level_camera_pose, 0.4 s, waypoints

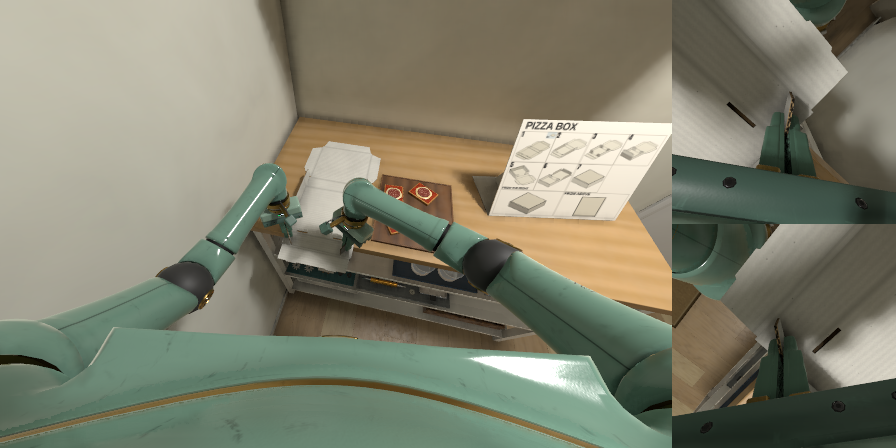R 33 603 319, -10 99 -10, -69 0 73, 2. L -151 604 365, 5 99 -14, -94 0 -33, 2. Base. Camera 1512, 0 83 55, 100 0 0
R508651330490599490431500573002 L462651341505599486406500467002 B500500500

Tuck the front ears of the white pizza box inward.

R507651332487599494456500590004 L464651342509599489420501440004
